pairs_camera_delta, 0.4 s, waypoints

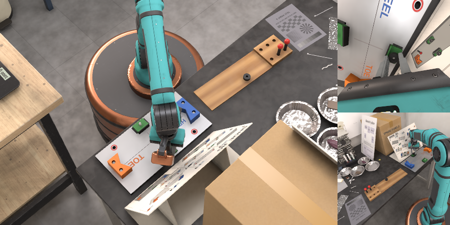R -1 126 1643, 4 51 86, 98 13 -12, 27. Camera 1528, -4 -51 -86

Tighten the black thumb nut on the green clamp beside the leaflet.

position x=+0 y=+0 z=+0 rotation rx=+1.3 ry=+15.2 rz=+25.9 grip=-27
